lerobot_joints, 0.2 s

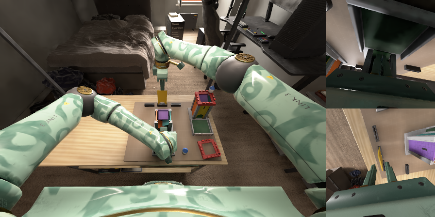R joints 93 -5 -93 40 -122 103 104, 587 3 189, 0 0 -100, -100 1 0, 26. L joints 78 6 -119 112 63 -106 156, 374 -3 47, 57 0 -82, 0 100 0, 4. Torso joints 358. Base. Head 0 53. Camera 133 0 586, 60 0 -80, 0 -100 0
{"right_j1.pos": 92.8, "right_j2.pos": -5.5, "right_j3.pos": -93.2, "right_j4.pos": 40.3, "right_j5.pos": -122.2, "right_j6.pos": 103.3, "right_j7.pos": 104.1, "right_grip.pos": 23, "left_j1.pos": 78.5, "left_j2.pos": 5.6, "left_j3.pos": -119.1, "left_j4.pos": 112.3, "left_j5.pos": 63.5, "left_j6.pos": -105.8, "left_j7.pos": 156.1, "left_grip.pos": 3, "t1.pos": 357.7, "forward.pos": 0.0, "left.pos": 0.0, "turn_left.pos": 0.0, "pan.pos": -0.1, "tilt.pos": 53.0}

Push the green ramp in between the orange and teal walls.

{"right_j1.pos": 92.7, "right_j2.pos": -5.6, "right_j3.pos": -93.2, "right_j4.pos": 39.9, "right_j5.pos": -122.1, "right_j6.pos": 103.3, "right_j7.pos": 103.9, "right_grip.pos": 23, "left_j1.pos": 74.0, "left_j2.pos": 6.4, "left_j3.pos": -118.2, "left_j4.pos": 110.7, "left_j5.pos": 57.3, "left_j6.pos": -111.5, "left_j7.pos": 157.2, "left_grip.pos": 6, "t1.pos": 358.1, "forward.pos": 0.1, "left.pos": 0.0, "turn_left.pos": 0.0, "pan.pos": 0.1, "tilt.pos": 52.9}
